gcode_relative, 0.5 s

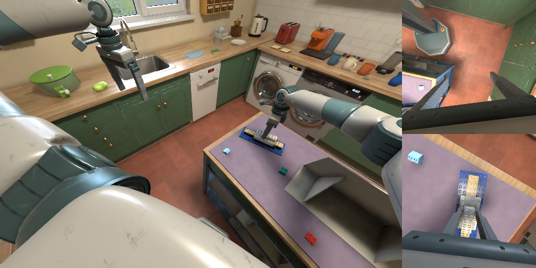R 729 -27 935, 0 0 -100, 100 -5 0, 43. L 400 543 1204, 0 0 -100, 0 100 0, 128. Base. Camera 121 42 1532, 54 32 -78, 51 -86 0

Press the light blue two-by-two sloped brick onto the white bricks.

T1 G91 G1 X-0.1 Y-0.4 Z29.6
